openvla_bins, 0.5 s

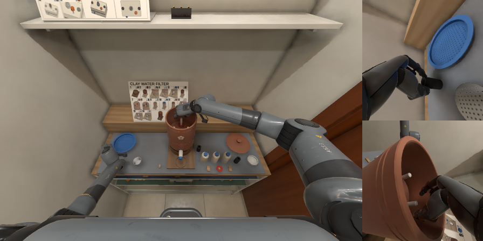R -1 -28 763, -13 24 96, -99 1 -13, 28, tips 17 15 124, 26 76 125, 6 44 75, -13 40 67. L -510 239 847, -44 64 62, 41 76 -50, 12, tips 16 -25 124, 25 -63 125, 6 -44 64, -14 -42 57. Base. Head 0 50. Camera 875, 0 -64 -77

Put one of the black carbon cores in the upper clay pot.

131 98 92 128 128 128 74 128 128 128 128 129 128 128 128 128 128 128 128 128 128 128 128 128 128 0 128 128 128 128 128 128 128 128 128 128 128 128 128 128 128 128 128
